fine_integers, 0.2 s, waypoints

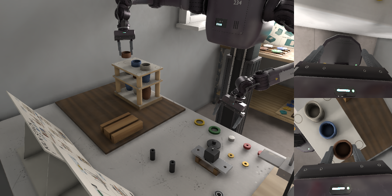R 444 -407 964, 17 30 -94, 87 -49 1, 51. L 213 115 679, 22 -19 -96, 5 -98 20, 110. Base. Camera 1111 542 1322, -57 -66 -49, -75 66 -1
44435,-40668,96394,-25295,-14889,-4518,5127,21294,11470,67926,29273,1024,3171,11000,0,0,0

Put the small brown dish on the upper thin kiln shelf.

43249,-40809,94295,-25135,-15088,-4486,4343,21353,11488,67914,29273,1028,3179,11000,-4,1,2
